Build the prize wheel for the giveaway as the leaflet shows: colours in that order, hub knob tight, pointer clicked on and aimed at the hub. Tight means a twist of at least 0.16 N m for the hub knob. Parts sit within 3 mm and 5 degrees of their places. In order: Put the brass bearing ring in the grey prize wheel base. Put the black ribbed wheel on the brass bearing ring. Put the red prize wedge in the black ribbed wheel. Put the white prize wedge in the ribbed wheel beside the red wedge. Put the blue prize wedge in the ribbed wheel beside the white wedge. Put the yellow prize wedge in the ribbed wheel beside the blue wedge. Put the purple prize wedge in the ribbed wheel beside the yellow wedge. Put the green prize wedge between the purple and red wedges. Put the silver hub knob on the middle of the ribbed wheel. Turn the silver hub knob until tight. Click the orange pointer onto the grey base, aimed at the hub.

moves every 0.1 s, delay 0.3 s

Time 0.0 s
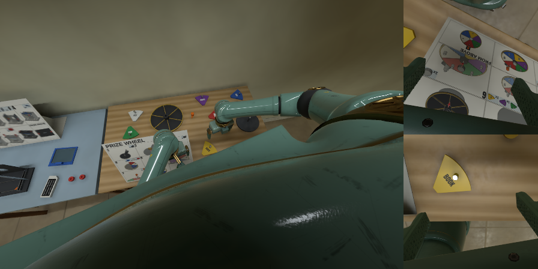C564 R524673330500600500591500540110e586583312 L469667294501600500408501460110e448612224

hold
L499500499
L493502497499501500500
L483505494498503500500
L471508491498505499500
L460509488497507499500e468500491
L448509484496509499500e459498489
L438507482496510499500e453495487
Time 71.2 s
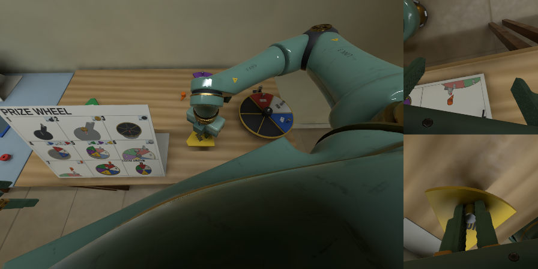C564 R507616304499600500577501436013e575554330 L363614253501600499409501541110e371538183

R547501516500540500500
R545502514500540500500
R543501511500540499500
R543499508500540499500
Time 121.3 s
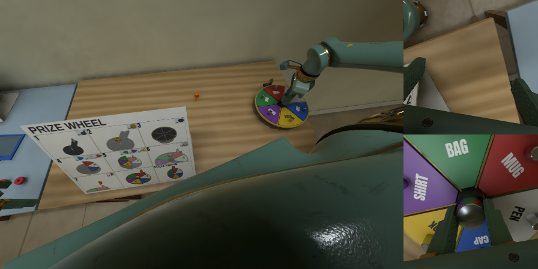C564 R596626350500600500558500581033e625537293 L363614253501600499409501541110e371538183

hold
R500500500500500500500
hold
hold
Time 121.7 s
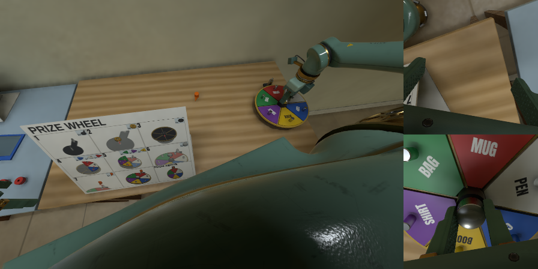C564 R596626350500600500584500555032e625537293 L363614253501600499409501541110e371538183

hold
R501500499500500500514
R501500499500500500510
hold
R500499500500485500500
R500498500500461500500
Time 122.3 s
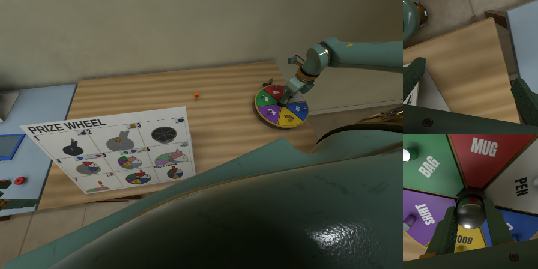C564 R596626350500600500584500555046e625537293 L363614253501600499409501541110e371538183

R501498500500445500500
R501499499500440500500
R500500500500439500500
R499500500500439500500
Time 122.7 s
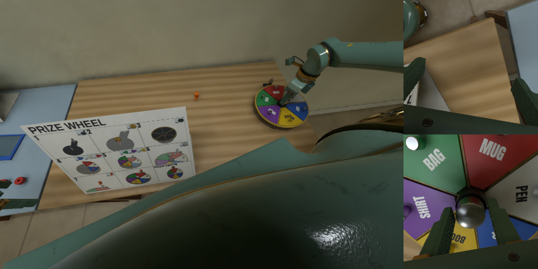C564 R596626350500600500559500581042e625537293 L363614253501600499409501541110e371538183

R500500500501439500500
R500500500501439500500
R500499500500439500500
R500499499500439500500
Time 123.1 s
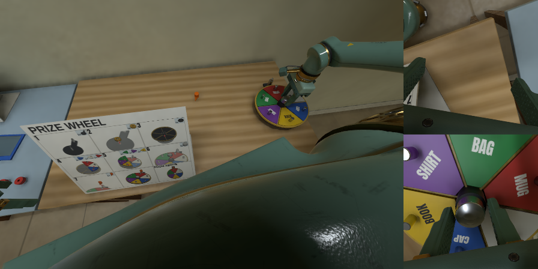C564 R597626350500600500463500593042e625537293 L363614253501600499409501541110e371538183

R501500499500439500500
R500500499500439500500
R500500500500439500500
R500499501500439500500
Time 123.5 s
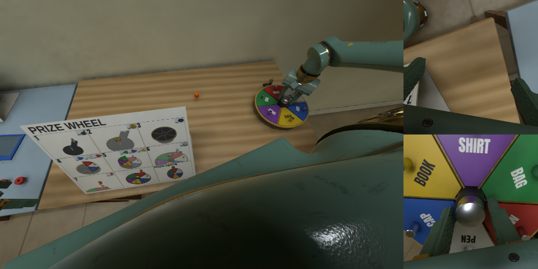C564 R597626350500600500408500539042e625536293 L363614253501600499409501541110e371538183

R500499501500439500500
R500500500500439500500
R501500500500439500500
R501500500500439500500
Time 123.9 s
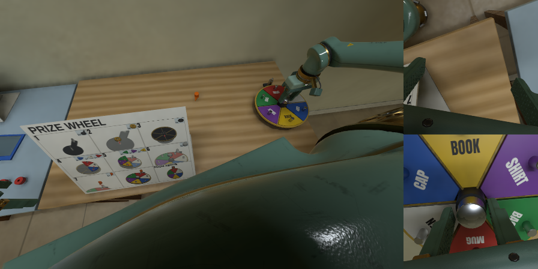C564 R597626351500600500412500453042e625537293 L363614253501600499409501541110e371538183

R500500500500439500500
R500500499500439500500
R500499499500439500500
R501499500500439500500
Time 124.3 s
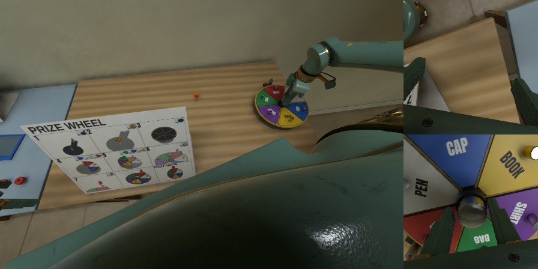C564 R597626351500600500482500402042e625537293 L363614253501600499409501541110e371538183

R500500500500439500500
R500500500499439500481
R500499500499454500500
R501499500500479500500
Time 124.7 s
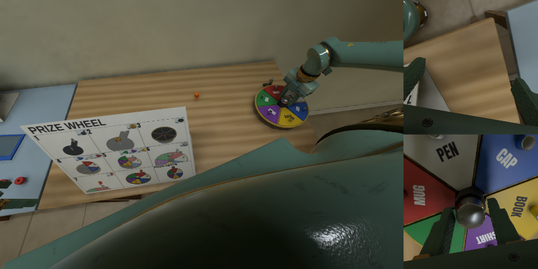C564 R596626350500600500574500433042e625536293 L363614253501600499409501541110e371538183

R501499500500495500500
hold
R501499500500516500500
R501499500500540500500
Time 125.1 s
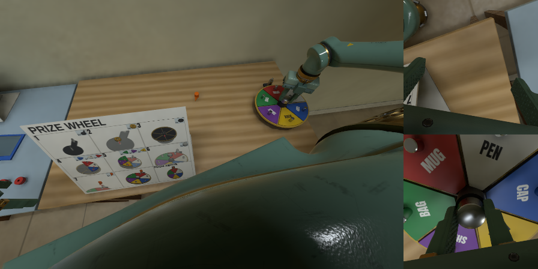C564 R596626350500600500595500469033e625537293 L363614253501600499409501541110e371538183

R501499500500557500500
R501499499500562500500
R500499499500562500500
R500499500500561500500
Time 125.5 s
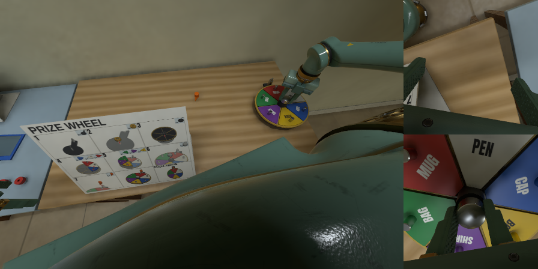C564 R596626350500600500577500436033e625537293 L363614253501600499409501541110e371538183

R500499500500561500500
R500499500500561500500
R500499500500561500500
R500499500500561500500
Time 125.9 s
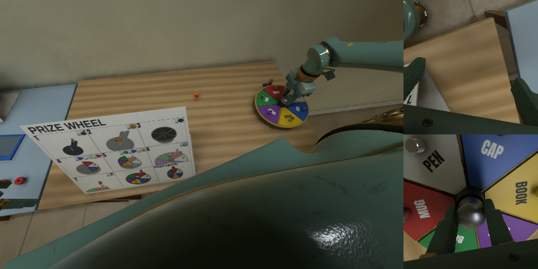C564 R596626351500600500497500400033e625537293 L363614253501600499409501541110e371538183

R500500500500561500500
R500499500500561500500
R500500500500561500500
R500500500500561500500
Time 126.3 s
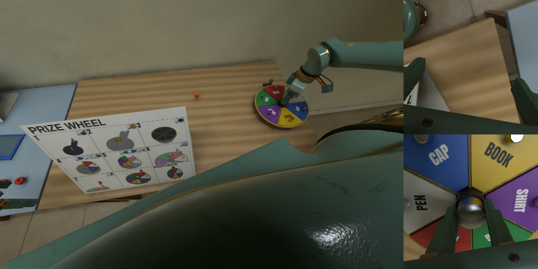C564 R597626350500600500420500440033e625536293 L363614253501600499409501541110e371538183

R500500500500561500500
R501500501500561500500
R501500501500561500500
R501500501500561500500
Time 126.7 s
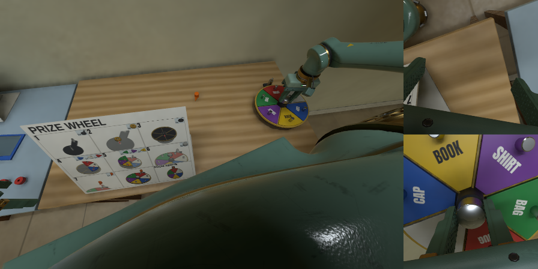C564 R597626350500600500406500535033e625536293 L363614253501600499409501541110e371538183

R501500500500561500500
R501500500500561500500
R501500500500561500500
R502500500500561500500
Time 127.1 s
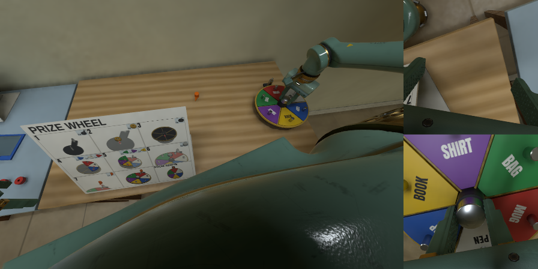C564 R597626350500600500459500591033e625537293 L363614253501600499409501541110e371538183

R502500500500562500500
R502500500500561500500
R502500499500545500500
R502500499500522500500
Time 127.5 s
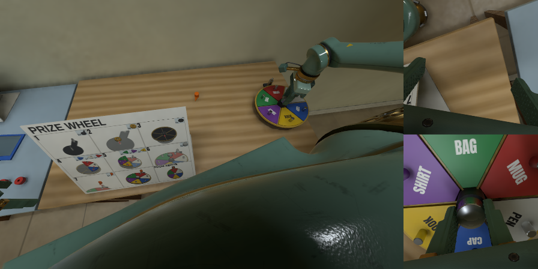C564 R596626350500600500546500589033e625537293 L363614253501600499409501541110e371538183

hold
hold
R500500500500500500500
hold
